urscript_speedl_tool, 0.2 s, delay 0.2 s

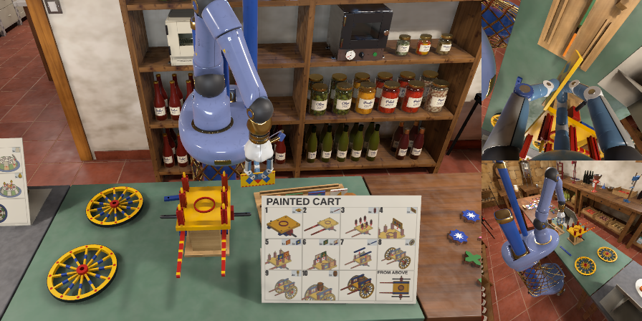R 39 758 936, -1 100 9, 10 9 -99, 1, tips 0 -13 146, 5 4 145, -6 4 145. Base. Camera 937, -1 60 80, 100 2 0

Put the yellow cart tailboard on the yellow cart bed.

speedl(in_tool([-0.182, -0.036, -0.124, 0.25, -0.03, 0.04]), a=5)
rq_move(252)
set_thumb([0.000, 0.000, 0.000])
set_index([0.000, 0.000, 0.000])
set_middle([0.000, 0.000, 0.000])
set_base([0.000, 0.000, 0.00])
